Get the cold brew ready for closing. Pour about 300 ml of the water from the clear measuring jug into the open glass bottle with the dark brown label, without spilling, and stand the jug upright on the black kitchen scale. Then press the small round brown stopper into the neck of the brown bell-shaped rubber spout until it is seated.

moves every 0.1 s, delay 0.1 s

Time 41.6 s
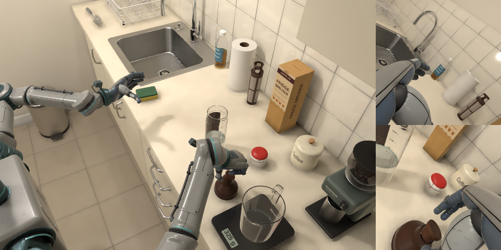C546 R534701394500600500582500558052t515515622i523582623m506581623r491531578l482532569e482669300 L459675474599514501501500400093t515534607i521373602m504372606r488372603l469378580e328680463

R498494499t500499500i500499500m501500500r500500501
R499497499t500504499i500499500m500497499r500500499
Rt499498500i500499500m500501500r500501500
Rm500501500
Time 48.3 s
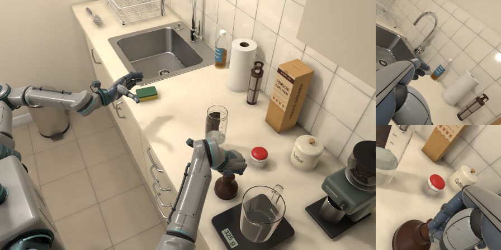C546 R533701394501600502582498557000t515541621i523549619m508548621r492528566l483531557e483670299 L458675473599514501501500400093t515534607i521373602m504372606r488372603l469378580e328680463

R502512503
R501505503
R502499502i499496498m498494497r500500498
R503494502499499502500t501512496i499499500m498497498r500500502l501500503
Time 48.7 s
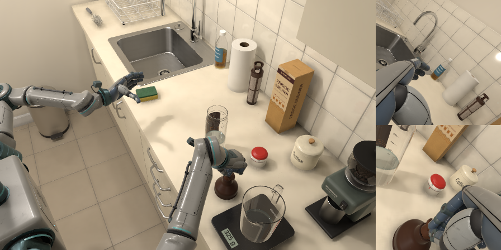C546 R534700394500600500582500558000t516542621i523550619m508548622r492528565l483531557e482670299 L459675473599514501501500400093t515534607i521373602m504372606r488372603l469378580e328680463

R504490501500500504500t500501499i500504501m499503499r499501506l500500505
R507492500501500508500t499486501i501515503m500516501r499501506l499501512
R511497499500500512500t499493501i501507502m500509501r499503510l499500507
R513500500500500515500t499483501i500517502m500518501
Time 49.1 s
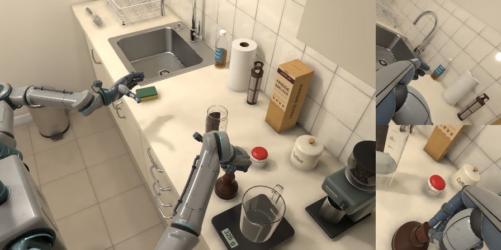C546 R536697394488599500581510558010t515535621i524561623m507560623r491530573l482531565e483668304 L459675473599514501501500400093t515534607i521373602m504372606r488372603l469378580e328680463

R514500501501500516500t500495500i499504500m500505500r500501503l500501502
R511502501501500517500t500485500i499513500m500515500r500500502l500501505
R507503500501500516500t500497500i500502499m500502500r500500501
R504503500501500514500t500487500i500513500m500513500
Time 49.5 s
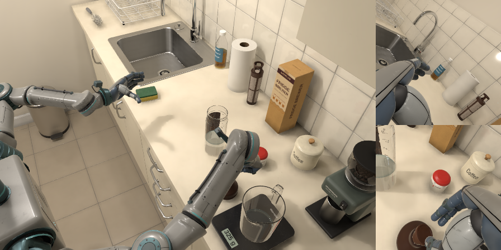C546 R540698394463593502576529559034t515523622i523572623m507573623r491531578l482532570e483669316 L459675474599514501501500400093t515534607i521373602m504372606r488372603l469378580e328680463

R503504500500501512500t500496500i500504500m500503500
R502504500500501509500t500486500i500514500m500514500
R501502500500500506500
hold
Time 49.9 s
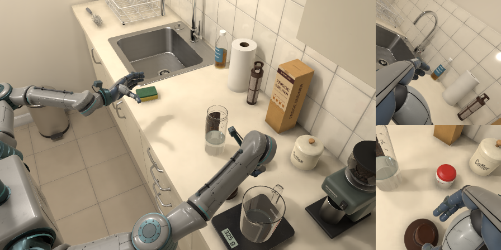C546 R540699394450587503571539559058t515512622i524584623m507584623r491531579l482532570e481669326 L459675474599514501501500400093t515534607i521373602m504372606r488372603l469378580e328680463

hold
R500501500500500500500
hold
Rt500501500i500499500m499499500
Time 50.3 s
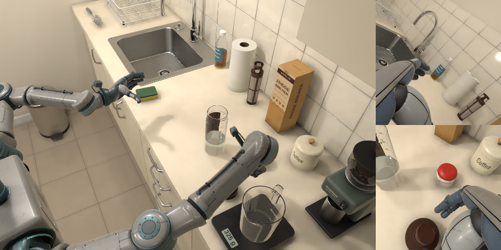C546 R540699394450586503571540559063t515509622i524587623m507587623r491531579l482532570e481670327 L459675473599514501501500400093t515534607i521373602m504372606r488372603l469378580e328680463

R498503500
R496506500
R496507500t501505500i500497500m500497499r500500498l500500499
R496508500t501500500i500499500m501500500r500500499l500500501
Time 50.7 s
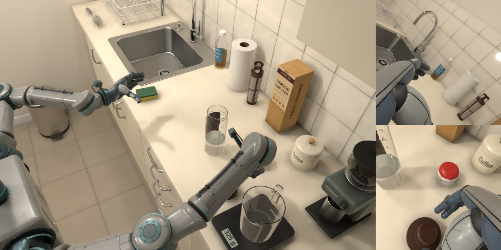C546 R539701395450586502571540559060t515510622i524585623m506585623r491531578l482532570e482670324 L459675473599514501501500400093t515534607i521373602m504372606r488372603l469378580e328680463

R496508500t501505500i500497500m500497500r500500498l501500500e503507490
R495507501t500499500i500501500m500499500r500499500l500500501
Ri500501500m500499500r500499500
R499501500i500501500r500499500
